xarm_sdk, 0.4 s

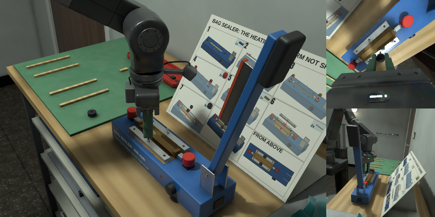R 274 504 104, 0 0 -100, 87 -49 0, 23. Base. Camera 816 198 571, -70 45 -55, 53 85 1
arm.set_servo_cartesian([273.6, 504.2, 104.3, -179.8, -0.1, 60.4])
arm.set_gripper_position(180)
base.move(0.0, 0.0, 0.0)

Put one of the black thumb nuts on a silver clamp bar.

arm.set_servo_cartesian([273.1, 504.4, 96.0, -179.9, -0.2, 60.7])
arm.set_gripper_position(3)
